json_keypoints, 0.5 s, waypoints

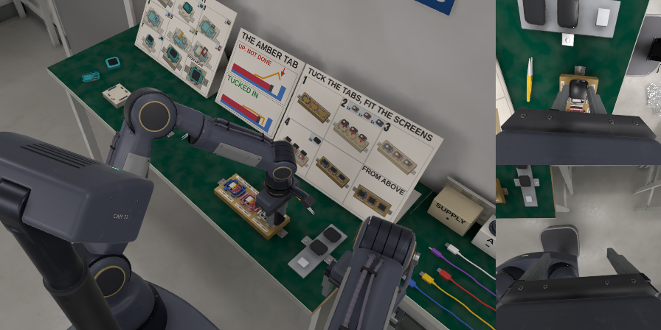R 301 -255 284, 0 0 -100, 0 -100 0, 110. L 490 67 56, 0 0 -100, -100 8 0, 35. Camera -81 -337 1085, 48 43 -76, 66 -75 0
{"right": {"points": [301.7, -255.0, 403.7, 301.4, -190.0, 283.7, 301.5, -320.0, 283.7]}, "left": {"points": [489.3, 67.1, 175.8, 462.1, 69.3, 55.7, 517.0, 65.1, 55.8]}}

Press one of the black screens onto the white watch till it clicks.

{"right": {"points": [301.6, -255.1, 403.7, 301.5, -190.1, 283.6, 301.5, -320.1, 283.7]}, "left": {"points": [491.1, 91.4, 170.5, 466.3, 93.3, 50.5, 516.3, 89.5, 50.6]}}
